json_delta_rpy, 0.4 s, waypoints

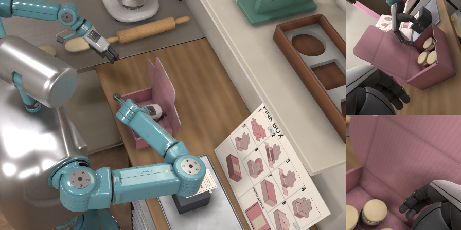R 402 -7 1017, -5 25 -97, 99 -8 -7, 61, tips 15 9 124, 21 84 126, 4 85 126. L 409 291 1061, 30 -6 -95, -35 92 -17, 36, tips 15 -21 124, 21 -72 125, 4 -72 125. Base. Camera -64 -740 2353, 35 44 -83, 83 -55 6

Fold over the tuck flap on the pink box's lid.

{"right": {"position": {"x": -2.9, "y": -6.1, "z": 19.2}, "rotation": {"roll": 7.1, "pitch": 1.2, "yaw": 0.1}, "grip": 0.53, "thumb": {"thumb_x": 0.0, "thumb_y": 5.0, "thumb_z": 0.0}, "index": {"index_x": 0.0, "index_y": -4.0, "index_z": 0.0}, "middle": {"middle_x": 0.0, "middle_y": -5.0, "middle_z": 0.0}}, "left": {"position": {"x": 0.0, "y": 0.0, "z": 0.2}, "thumb": {"thumb_x": -0.1, "thumb_y": 0.0, "thumb_z": 0.0}, "index": {"index_x": 0.4, "index_y": -0.7, "index_z": 0.4}, "middle": {"middle_x": 0.0, "middle_y": -0.1, "middle_z": 0.0}}, "base": {"forward": -0.1, "left": -0.1, "turn_left": 0.0}}
